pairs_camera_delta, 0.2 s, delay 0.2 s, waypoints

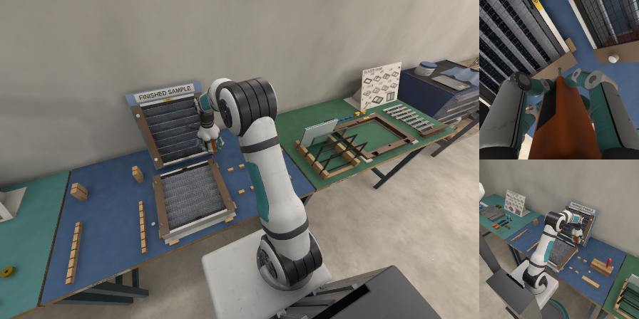R -147 -60 908, -2 65 76, 91 -30 28, 42, tips 0 -26 145, 28 -13 146, 23 22 145, -12 27 144, -22 -2 144. Base. Camera 846, 0 -64 -76

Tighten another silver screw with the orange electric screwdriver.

position x=+1 y=+3 z=+3 rotation rx=-0.3 ry=+0.4 rz=+0.1 grip=-14 thumb thumb_x=+0 thumb_y=+23 thumb_z=-13 index index_x=-36 index_y=+15 index_z=-23 middle middle_x=-23 middle_y=-24 middle_z=-19 ring ring_x=+14 ring_y=-29 ring_z=-18 little little_x=+31 little_y=+4 little_z=-20 | base forward=+0 left=-1 turn_left=+0.0
